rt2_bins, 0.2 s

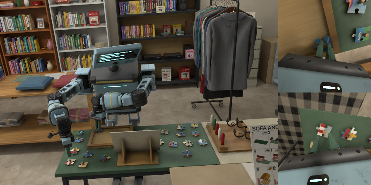R 670 -251 69, -1 0 -100, -93 -37 1, 26. L 340 -132 39, 16 -9 -98, -47 -89 0, 11. Base. Camera 1976 233 962, -93 -3 -38, -1 100 -6

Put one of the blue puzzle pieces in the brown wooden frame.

0 128 128 128 128 128 128 194 128 128 127 128 128 128 254 128 128 128
